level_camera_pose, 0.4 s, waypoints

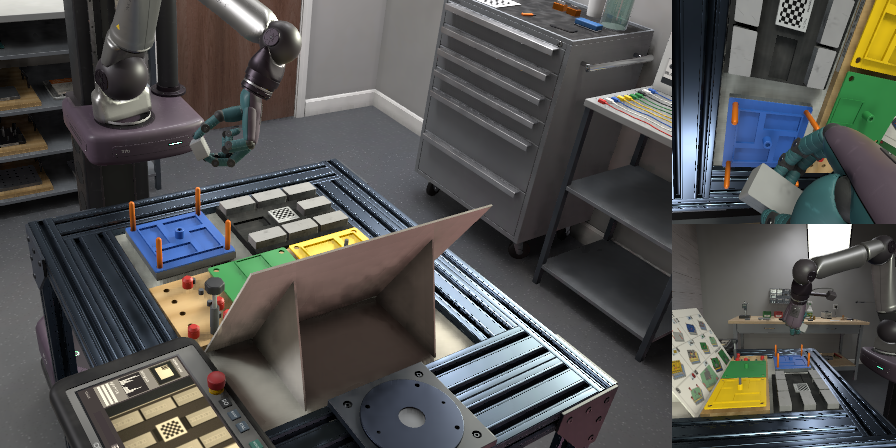R -189 596 1179, -87 43 -24, 48 85 -20, 28, tips 16 24 124, 23 67 125, 6 67 125, -10 43 56, -22 42 51. Base. Camera 1643, 5 53 84, 100 -9 0
R453649545413543476548585480028t500500500i500500500m500500500r500500500l500500500 B500500500

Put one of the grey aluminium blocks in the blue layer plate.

R444656540442578476577562515014t502528491i499483495m499489496l501499501
